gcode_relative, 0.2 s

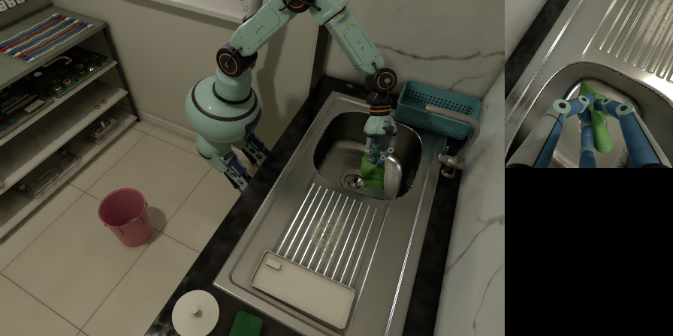R 571 -154 910, 34 -45 -82, -93 -4 -37, 6, tips 0 0 146, -2 16 144, -16 5 141. Base. Camera 543 -959 1714, -31 56 -77, 88 47 -1

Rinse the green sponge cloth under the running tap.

G91 G1 X-11.9 Y-17.9 Z12.8 A4.0 B-1.8 C-7.1 S14.2
